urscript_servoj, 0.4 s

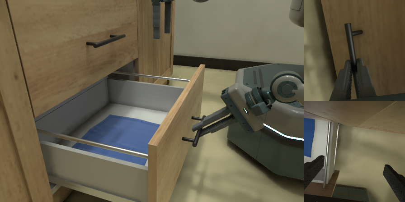R joints 76 12 -70 95 77 -108 78, 584 13 410, 0 0 -100, 0 -100 0, 128. L joints -43 20 9 139 12 -47 102, 357 349 188, 77 0 -64, 64 0 77, 12. Torso joints 150. Camera 279 958 558, 32 -85 -42, -94 -35 0
servoj([1.3312, 0.2070, -1.2217, 1.6515, 1.3489, -1.8808, 1.3680]) # right
rq_move(0) # right
servoj([-0.7431, 0.3444, 0.1653, 2.4241, 0.2030, -0.8129, 1.7820]) # left
rq_move(232) # left
set_torso([0.150])

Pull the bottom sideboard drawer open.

servoj([-0.7981, 0.3347, 0.1781, 2.4448, 0.2043, -0.7861, 1.7771]) # left
rq_move(255) # left
